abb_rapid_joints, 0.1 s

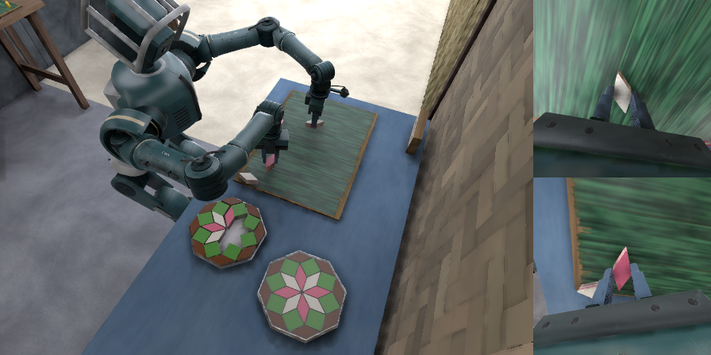R joints 107 28 -102 105 -77 83 -23, 419 -73 67, 0 0 -100, 99 15 0, 28. L joints 99 27 -97 75 -81 89 42, 548 145 66, 0 0 -100, -10 -99 0, 28. Torso joints 254. Base. Camera 544 -763 902, -12 59 -80, 98 19 0
T_ROB_R: MoveAbsJ [106.8,27.9,-101.6,105.1,-76.7,82.7,-23.5], vmax, fine, tool0;
T_ROB_R: g_MoveTo 27.7;
T_ROB_L: MoveAbsJ [99.5,27.3,-97.1,75.4,-81.1,89.4,41.6], vmax, fine, tool0;
T_ROB_L: g_MoveTo 27.8;
Set_torso [254.5];
Set_base [0.0,0.0,0.0];

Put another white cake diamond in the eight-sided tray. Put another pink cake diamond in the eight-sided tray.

T_ROB_R: MoveAbsJ [106.8,28.7,-100.1,103.9,-75.8,84.8,-34.1], vmax, fine, tool0;
T_ROB_R: g_MoveTo 22.0;
T_ROB_L: MoveAbsJ [100.8,26.7,-96.9,78.5,-80.1,90.0,54.3], vmax, fine, tool0;
T_ROB_L: g_MoveTo 22.0;
